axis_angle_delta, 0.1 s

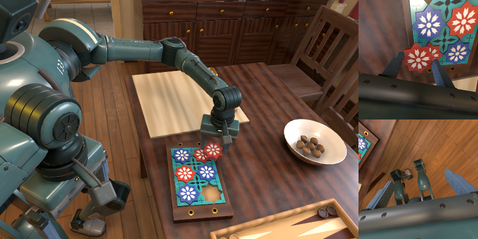R 310 -201 289, 0 0 -100, -18 -98 0, 110. L 518 191 78, 0 1 -100, -100 -5 0, 62. Base. Camera 495 -372 701, -13 72 -68, 97 25 8

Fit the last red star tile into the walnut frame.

right position: 0.0 0.0 0.0; rotation: 0.93 -0.31 0.19 0.1
left position: 1.1 -6.2 0.0; rotation: -0.18 -0.16 -0.97 2.1; gripper: 5.5
base: 0.0 0.0 0.0
